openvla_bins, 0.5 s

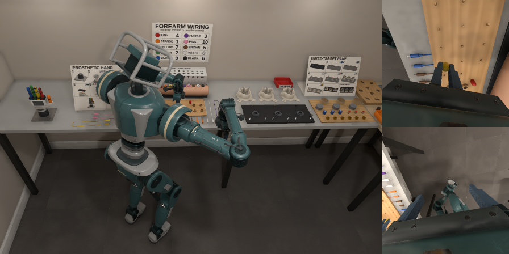R 169 37 1535, -6 71 70, 15 70 -69, 110. L -89 -148 1908, -6 70 71, 22 -68 70, 15. Base. Camera 2120, 6 -71 -71

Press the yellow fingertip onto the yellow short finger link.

128 128 128 128 128 128 255 82 89 87 127 123 123 0 128 128 128
